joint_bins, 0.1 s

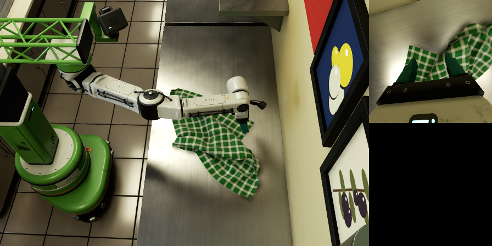R joints 34 99 -101 45 -82 77 14, 1024 -103 1009, 22 -6 -97, -6 -100 4, 70. Torso joints 380. Camera 871 -966 2339, -7 54 -84, 100 6 -5

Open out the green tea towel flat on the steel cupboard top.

123 123 130 125 129 123 114 113 128
